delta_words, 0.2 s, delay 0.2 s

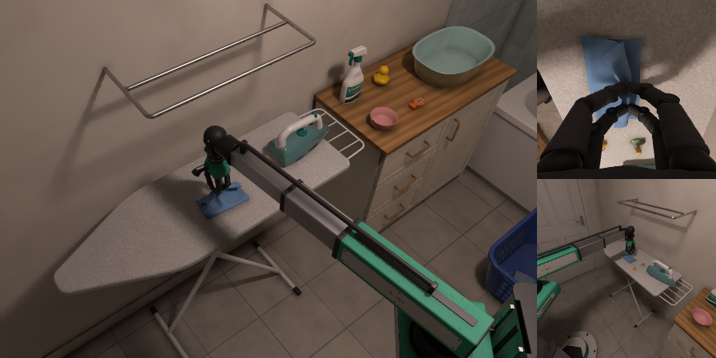R -130 1387 1129, 0 100 0, -58 0 81, 0, tips 18 -7 147, 18 8 147, -18 7 147, -18 -4 147. Camera 1487, 3 76 64, 100 -3 0

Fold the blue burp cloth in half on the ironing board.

R open 39t500480499i500519499m500521500r500476500
